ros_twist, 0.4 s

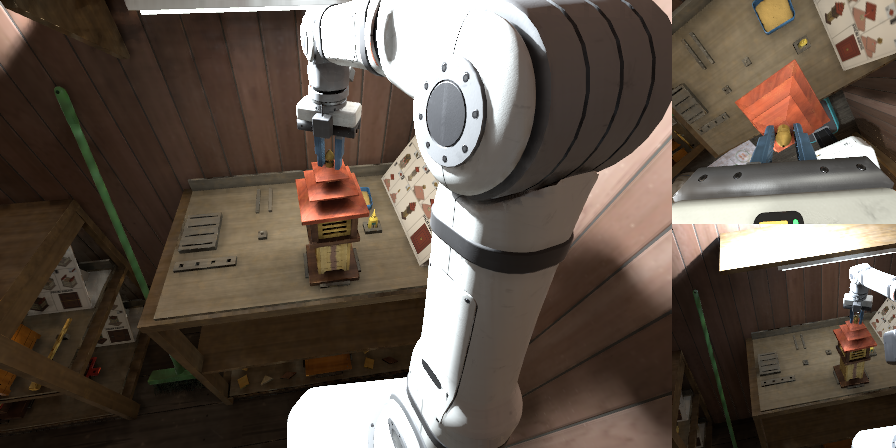R 517 105 372, 0 0 -100, -40 -92 0, 26. Head -6 46. Camera 4 142 722, 69 -7 -72, -10 -100 0

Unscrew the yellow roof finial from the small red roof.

twist: {linear: {x: -0.003, y: 0.000, z: -0.004}, angular: {x: 0.00, y: 0.00, z: -0.55}}
gripper: {position: 0.029}
head: {pan: 0.00, tilt: 0.00}
